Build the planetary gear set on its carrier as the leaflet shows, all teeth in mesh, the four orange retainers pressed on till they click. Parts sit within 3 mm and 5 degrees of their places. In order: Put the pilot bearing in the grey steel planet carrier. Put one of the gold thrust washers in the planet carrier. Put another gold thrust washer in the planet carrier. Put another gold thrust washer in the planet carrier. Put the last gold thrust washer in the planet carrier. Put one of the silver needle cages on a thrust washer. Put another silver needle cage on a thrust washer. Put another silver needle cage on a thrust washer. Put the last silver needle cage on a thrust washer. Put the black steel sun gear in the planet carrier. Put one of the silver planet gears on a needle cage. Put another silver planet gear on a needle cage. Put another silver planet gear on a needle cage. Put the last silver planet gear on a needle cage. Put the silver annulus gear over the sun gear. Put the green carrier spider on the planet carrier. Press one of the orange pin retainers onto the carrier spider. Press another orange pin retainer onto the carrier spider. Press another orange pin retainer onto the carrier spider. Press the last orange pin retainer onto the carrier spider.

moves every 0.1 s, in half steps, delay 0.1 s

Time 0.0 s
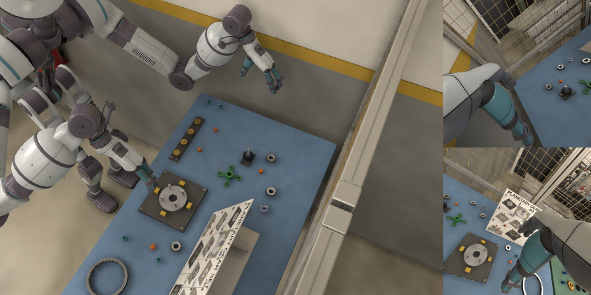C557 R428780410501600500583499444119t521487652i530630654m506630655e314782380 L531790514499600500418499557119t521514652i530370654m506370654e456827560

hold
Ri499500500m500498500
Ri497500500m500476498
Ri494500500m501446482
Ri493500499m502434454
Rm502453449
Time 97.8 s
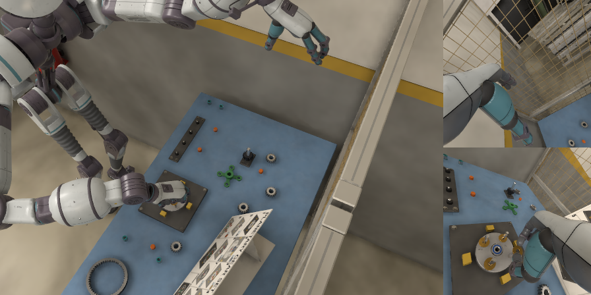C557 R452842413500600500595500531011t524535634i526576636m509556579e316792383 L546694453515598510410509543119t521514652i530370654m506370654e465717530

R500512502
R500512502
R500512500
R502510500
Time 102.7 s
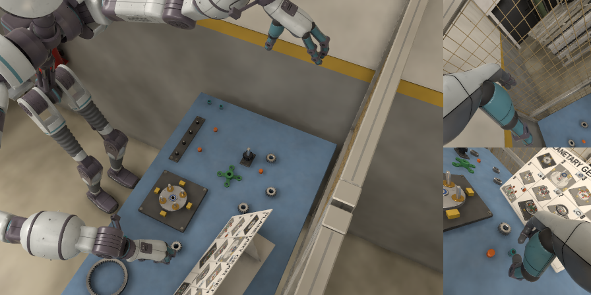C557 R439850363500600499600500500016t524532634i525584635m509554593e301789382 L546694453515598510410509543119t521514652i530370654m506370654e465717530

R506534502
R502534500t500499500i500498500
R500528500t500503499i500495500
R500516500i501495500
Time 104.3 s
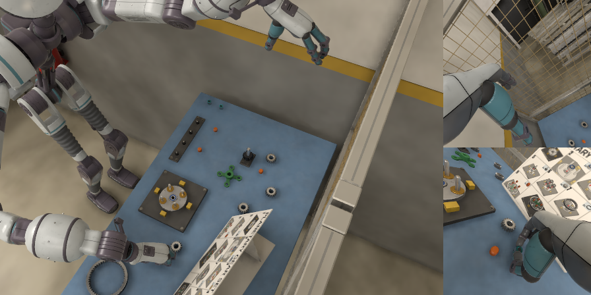C557 R440857363500600500600500500004t524538632i527572635m509554588e303793383 L546694453515598510410509543119t521514652i530370654m506370654e465717530

R504456518500496502500m500500496e502480494
R510452540500492502500m500500496e504480494
R517458568500488500500e508488496
R521470590500486500500t500505499m500501497e512498498
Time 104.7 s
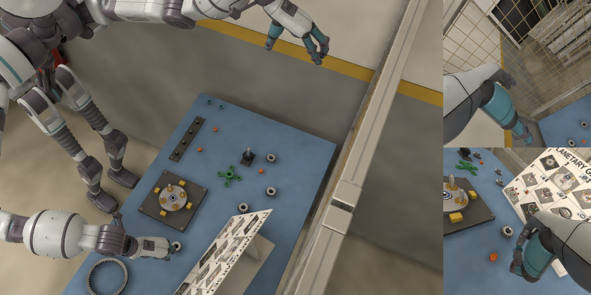C557 R441849367500600500600500502004t524539632i527572635m509554583e303789382 L545693453515598510410509543119t521514652i530370654m506370654e465716530

R525476602500486500500e520502500
R525476602500484500500e524502502
R525474602502484500500i501494498m500501498e530504502
R525476602502484500500e534504502
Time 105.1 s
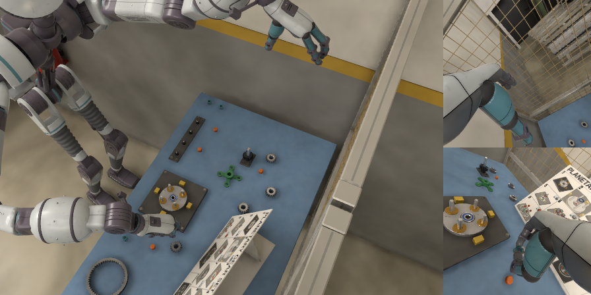C557 R446843386500600499599500512004t524539633i527572635m509555580e306789382 L546694453515598510410509543119t521514652i530370654m506370654e465716530

R523480596502486500500
R521480586502486500500
R517488570502486500500
R511498556500486500500
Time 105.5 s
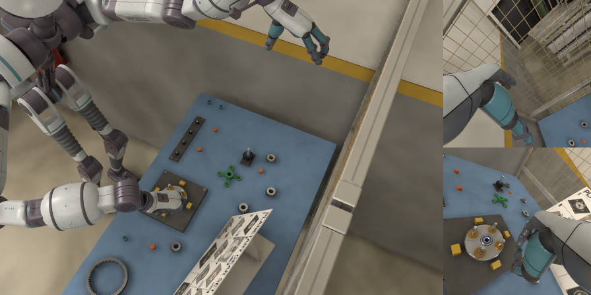C557 R451839405500600500598500522005t524539633i527572635m509556578e313790382 L546694453515598510410509543119t521514652i530370654m506370654e465716530

R508508536500490500500
R504512518502492500500
R502510506502496500500
hold
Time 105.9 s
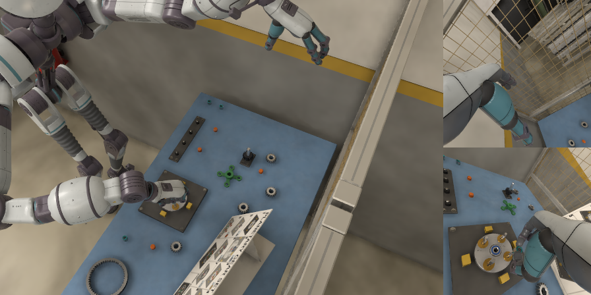C557 R452840413500600500596500529005t524539633i527572635m509556578e316792383 L546694453515598510410509543119t521514652i530370654m506370654e465717530

hold
hold
R502502500
R502506500
R502510502
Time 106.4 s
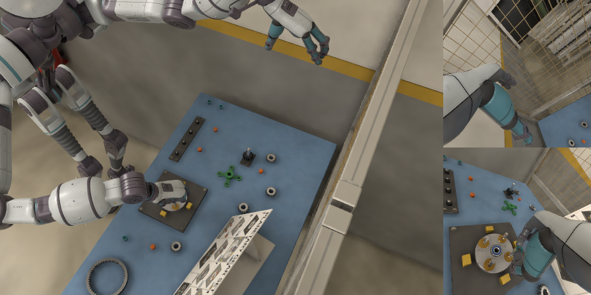C557 R453840413500600500595500530005t524539633i527572635m509556578e317792383 L546694453515598510410509543119t521514652i530370654m506370654e465717530

R500510500
R500510500
R500510500
R500512500
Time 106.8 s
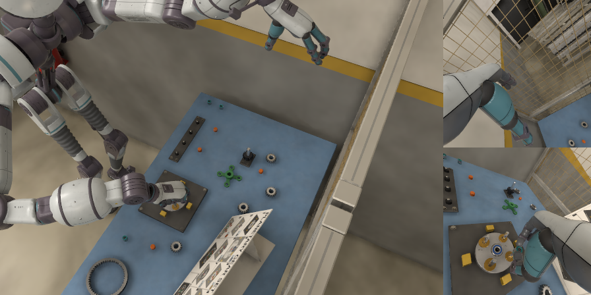C557 R453843414500600500595500530005t524539633i527572635m509556578e317793384 L546694453515598510410509543119t521514652i530370654m506370654e465717530

R500512500
R500512500t502505498
R500510500
R500510500
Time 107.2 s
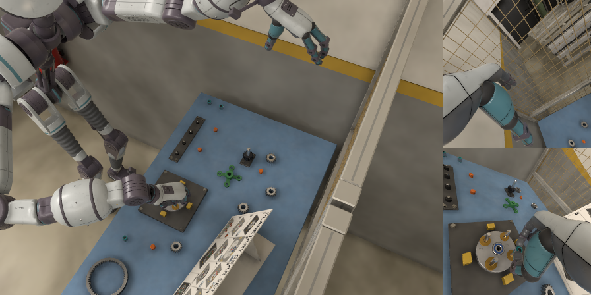C557 R453845414500600500595500530005t524539633i527572635m509556578e317794384 L546694453515598510410509543119t521514652i530370654m506370654e465717530

R500510500
R500510500
R500510500
R500512502
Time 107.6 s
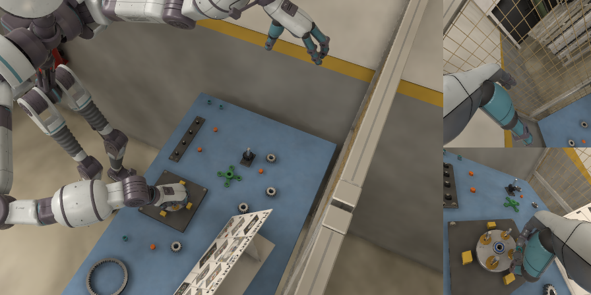C557 R453847413500600500595500530005t525539633i527572635m509556578e317795384 L546694453515598510410509543119t521514652i530370654m506370654e465717530

R500512502
R500512500
R500512500
R500510500
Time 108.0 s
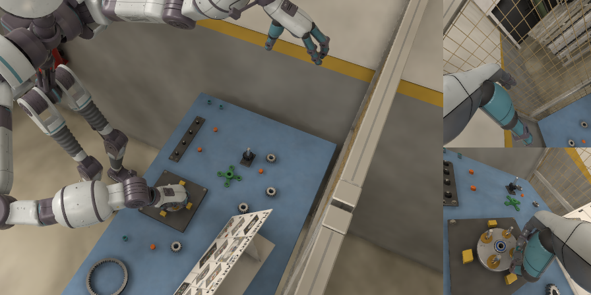C557 R453849413500600500595500530005t525539633i527572635m509556578e316796385 L546694453515598510410509543119t521514652i530370654m506370654e465717530

R500508500
hold
hold
R500500500
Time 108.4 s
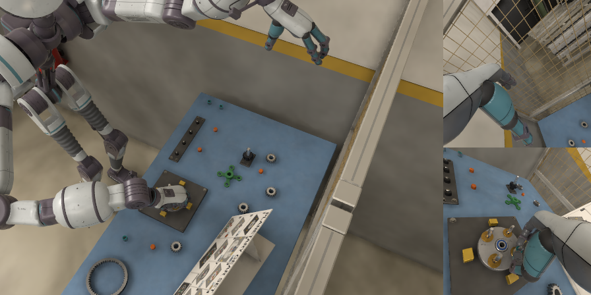C557 R453851414500600500595500530005t525539633i527572635m509556578e316797385 L546694453515598510410509543119t521514652i530370654m506370654e465717530

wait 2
Rt500503499i500497499
R500498500t500499500i500499500
Ri500501500e502490496
hold
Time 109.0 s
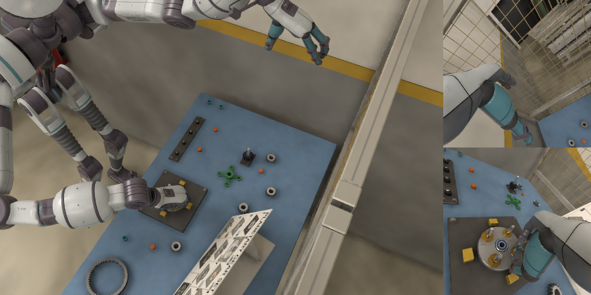C557 R453851414500600500595500530006t525538633i527572636m509556578e316797385 L546694453515598510410509543119t521514652i530370654m506370654e465717530

Rt500499500i500501500
R500498502i500501500
R500486500t500494501i499505499m500500501
R498470498t500494500i499509499m500499506
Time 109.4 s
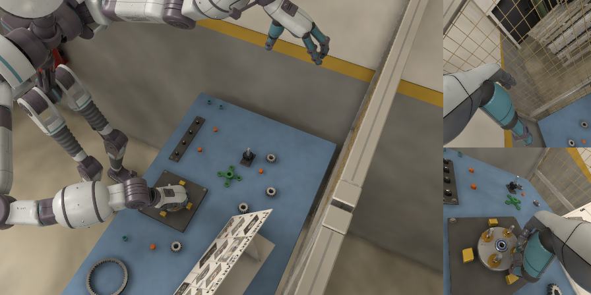C557 R453850414500600500595500530008t525536633i527574636m509556578e317796384 L546694453515598510410509543119t521514652i530370654m506370654e465717530

R492448494t500497500m500498509
R480438488500502502500t499501499i499503500m500498509
R450450465500504502500t499500500i499503500m500500507
R419476445500506500500t500501500m500501505
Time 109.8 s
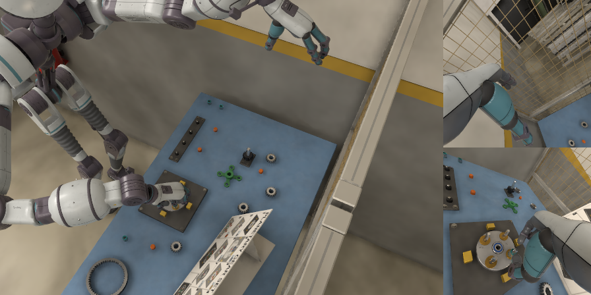C557 R451841412500600500596500530016t525532633i526582635m509554587e315792383 L546694453515598510410509543119t521514652i530370654m506370654e465717530

R399500433500506500500
R397512431500506500500m500500502e390466493
R399522431e396464499
R403528433500506502500e402466503
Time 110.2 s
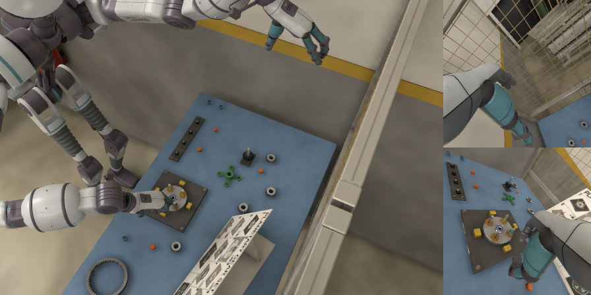C557 R433839401500600500597500526016t524533633i525584635m509554592e295786381 L545694453515598510410509543119t521514652i530370654m506370654e465717530

R411528439500506502500e412470507
R421526447500506502500e422474509
R435524455500504500500e440476509
R448526465500504502500e454482507
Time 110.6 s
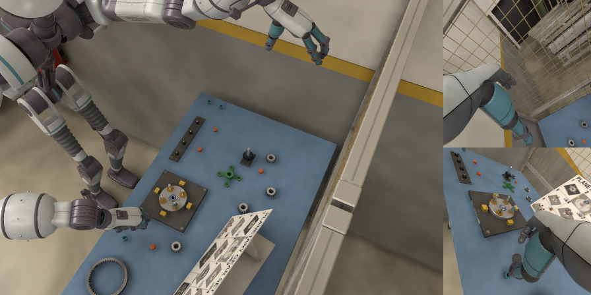C557 R415845388500600500598500522016t524533633i525584635m509554593e277780383 L546694453515598510410509543119t521514652i530370654m506370654e465717530

R468524478e474490504
R484522490500502502500
R496512496500502500500
hold
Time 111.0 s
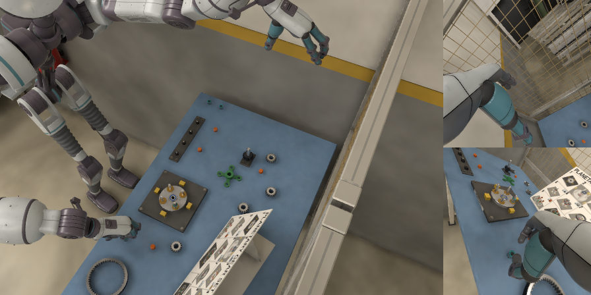C557 R407850384499600500598501520016t524533633i525584635m509554593e271777384 L545694453515598510410509543119t521514652i530370654m506370654e465717530

R500500500
hold
hold
R500510502
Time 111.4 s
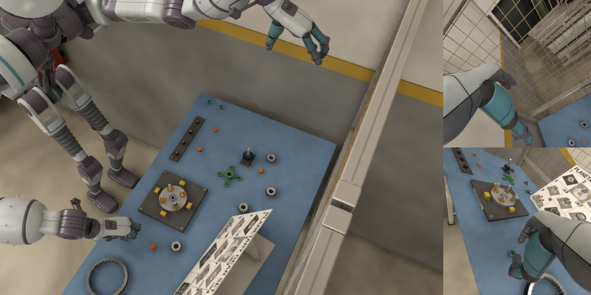C557 R407850383500600500598500519016t524533633i525584635m509554593e270778384 L546694453515598510410509543119t521514652i530370654m506370654e465717530

R500522504
R500534502
R500534500t500501500i500498500
R498528500t500505500i501495500
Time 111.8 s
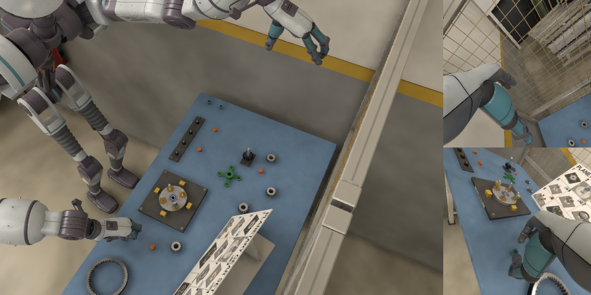C557 R407854384500600500598501519016t524533633i525584635m509554593e271779384 L546694453515598510410509543119t521514652i530370654m506370654e465717530

R498518500
Ri501495500
Ri500495500
Ri500495500
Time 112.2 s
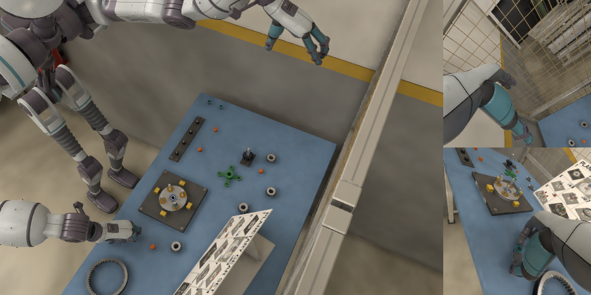C557 R407858384500600500598501519009t525537633i526579635m509554593e271780384 L546694453515598510410509543119t521514652i530370654m506370654e465717530

Rt499502500i500495500
Rt500503500i501495500
Rt500499500i500499500
Rt500501499i500499499m500500499
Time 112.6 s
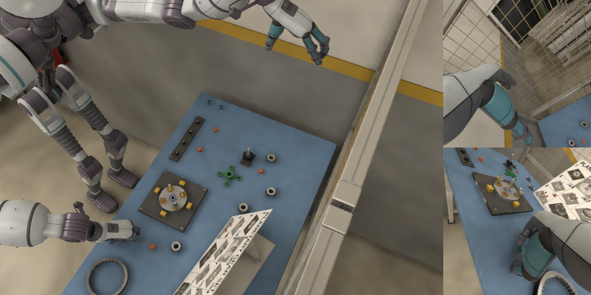C557 R407858384500600500598500519005t524539634i527573636m509554593e271780384 L546694453515598510410509543119t521514652i530370654m506370654e465717530

Rt500503498i500497498m500500497
R500496500t501505498i501496498m500499496
R500490500m500500496
R502478500t501506498i501495498m500500496
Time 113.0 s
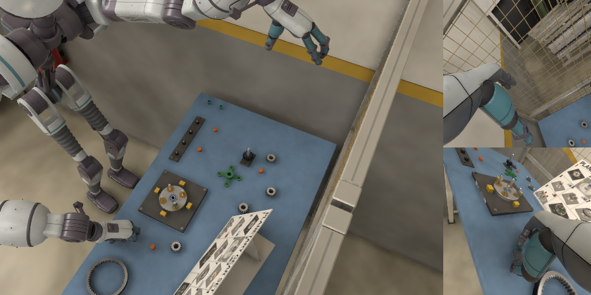C557 R407858384500600500598501519004t524539633i527573635m509554590e271780384 L546694453515598510410509543119t521514652i530370654m506370654e465717530

R502468502m500500496
R512458514500498500500m500500496
R526456528i501494498m500500496
R545460551502496500500m500500496
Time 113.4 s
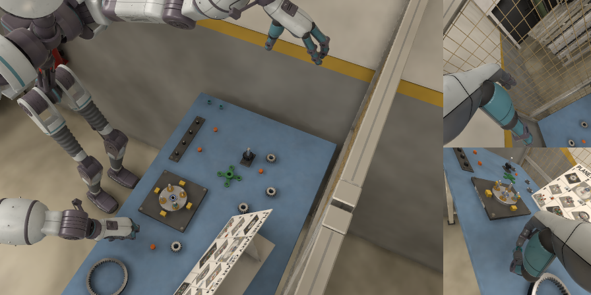C557 R407852385500600499598500520003t525540633i527573635m509554585e271779384 L546694453515598510410509543119t521514652i530370654m506370654e465717530

R559468565502494500500e552516491
R565474573500494500500m500501497
R567476575500494500500
R567476575500494500500
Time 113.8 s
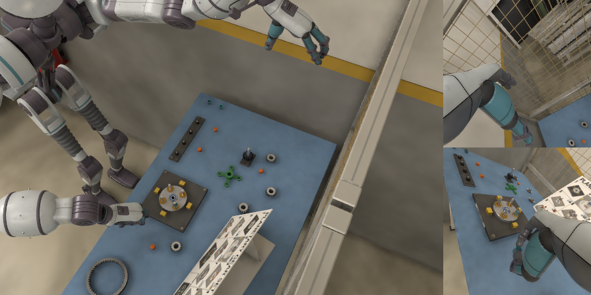C557 R418845396500600500597500523003t525540633i527572636m509554580e280782382 L546694453515598510410509543119t521514652i530370654m506370654e465717530

R565476575500494500500
R561476569
R555480563500496498500e566514501
R547488553500494498500
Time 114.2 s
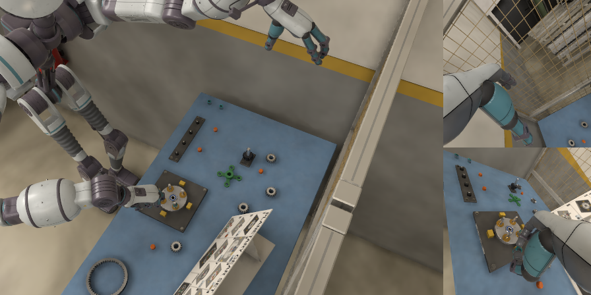C557 R431840411499600500596501526004t525540633i527572636m509555579e295787381 L546694453515598510410509543119t521514652i530370654m506370654e465717530

R538496540
R522508526500496500500
R510512512
R502510504
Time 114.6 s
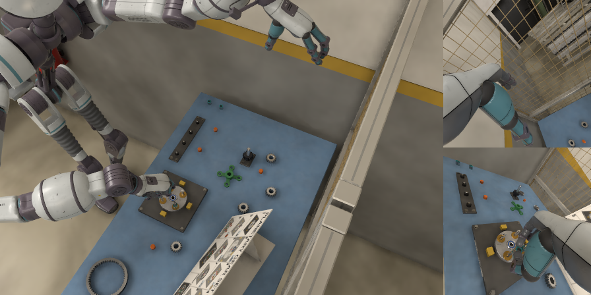C557 R439839419500600500596500529004t525540633i527572636m509555579e305790382 L546694453515598510410509543119t521514652i530370654m506370654e465717530

hold
hold
hold
Rt501505499m500501499
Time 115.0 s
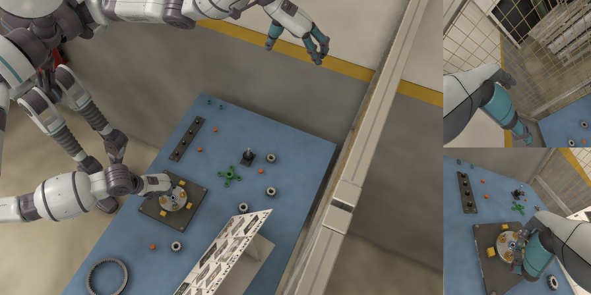C557 R440840420500600500595500530003t525540633i527572636m509555579e305791382 L546694453515598510410509543119t521514652i530370654m506370654e465717530

R502502500t500503500i500497498m500501500
R504504500502500500500m500500502
R504506502m500499504
R504504500
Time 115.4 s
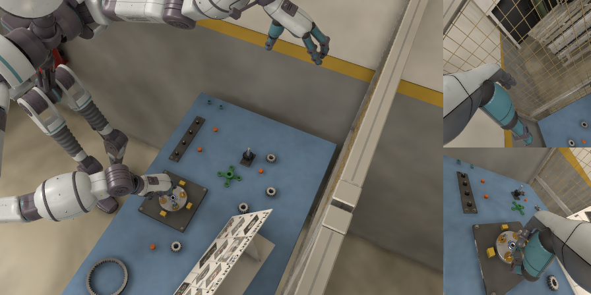C557 R440841420500600500595500530004t525540634i527572635m509556579e305791382 L546694453515598510410509543119t521514652i530370654m506370654e465717530

R504506500
R502510500t501504498i501496498
R500514500t501505498m500500499
R500516498i501495498m500501498
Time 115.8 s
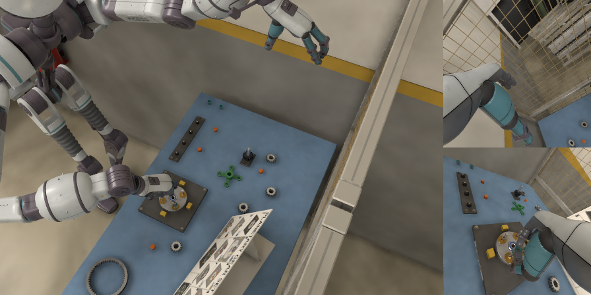C557 R441841420500600500595500530003t525540633i527572635m509555583e306791382 L545694453515598510410509543119t521514652i530370654m506370654e465717530

R500500500m500501497
R500498498t500505499i501493497
Rm500500498
hold
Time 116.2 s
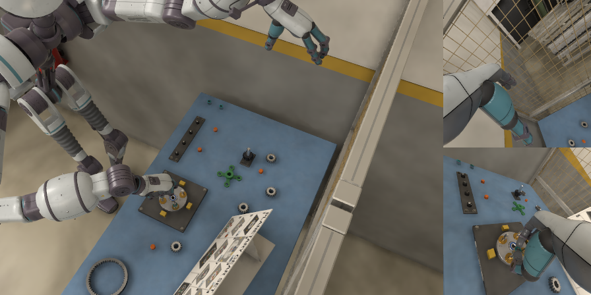C557 R441841420500600500595500530004t525540633i527572635m509556580e306792383 L546694453515598510410509543119t521514652i530370654m506370654e465717530

hold
hold
hold
Rt500504499i500497499
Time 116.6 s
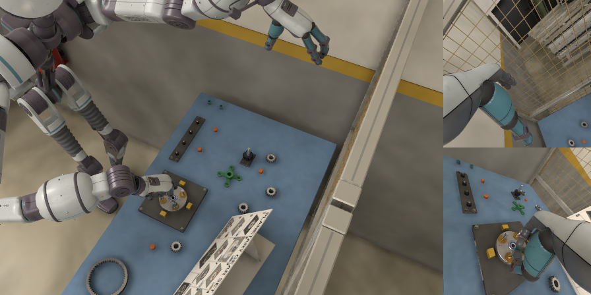C557 R441842420500600500595500530004t525540634i527572635m509556579e306792383 L546694453515598510410509543119t521514652i530370654m506370654e465717530

R500502500t500503499m500500502
R498504500m500499503
R498508500m500499504
R500510500
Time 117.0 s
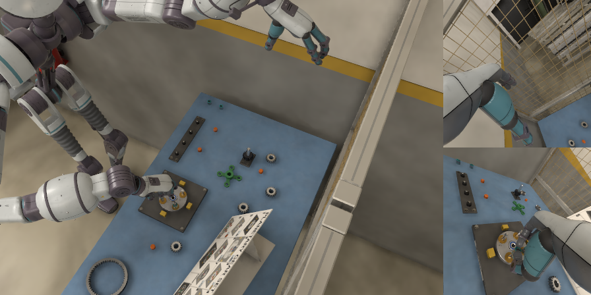C557 R441842420500600500595500530003t524540634i527572636m509555580e306792383 L546694453515598510410509543119t521514652i530370654m506370654e465717530

R500512500
R500512500
R500516500t501504499
R502516500i501496498m500500499
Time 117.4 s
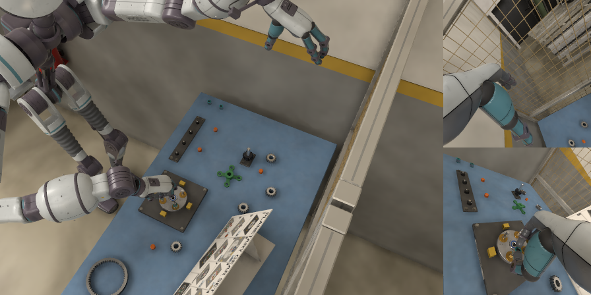C557 R440844420500600500595500530003t524539634i527572635m509555583e306792383 L545694453515598510410509543119t521514652i530370654m506370654e465717530

R502516502t501505498m500501498
R500516502t501506498i501496498m500501497
R500516502i501495498
R502514502t501507497m500500498
